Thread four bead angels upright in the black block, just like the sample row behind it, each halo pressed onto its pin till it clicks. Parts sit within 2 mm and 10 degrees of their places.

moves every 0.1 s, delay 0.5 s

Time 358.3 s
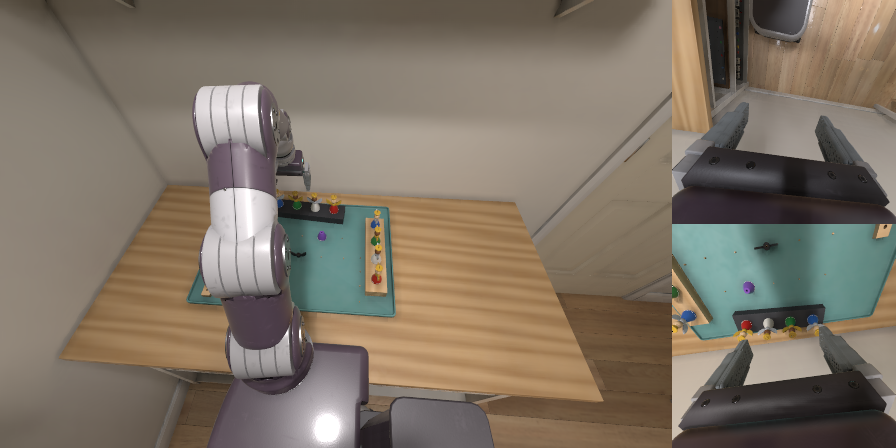C552 R467644396501598521400500503094e471550326 L384635217500600500493500400094e440544196 E414552

done
